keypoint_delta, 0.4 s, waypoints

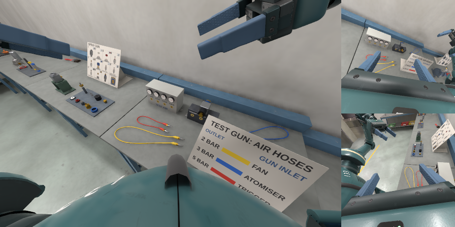R 61 53 233, -88 45 15, 16 -3 99, 110. L -234 84 256, 66 50 57, 74 -30 -60, 92. Base. Head 3 47. Camera 572, 0 73 68, 100 0 0

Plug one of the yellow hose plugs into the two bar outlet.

R500500500500500500500499500 L509579566499514435556501459 B500500500 E500500
